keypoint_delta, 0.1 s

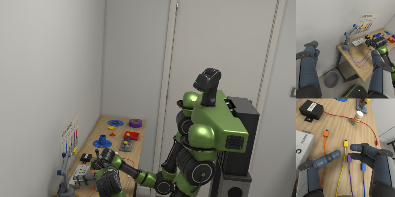R -184 985 1690, 14 58 81, 92 -37 11, 19, tips 0 -19 129, 12 18 131, -12 18 131. L -177 726 1183, -63 39 67, 67 -14 72, 126, tips 0 75 145, 12 -74 147, -12 -74 147. Base. Camera 1046, 3 30 95, 100 -9 0

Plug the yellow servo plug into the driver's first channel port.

R500506500505498500497501499t500500500i500500500m500500500 L500506500
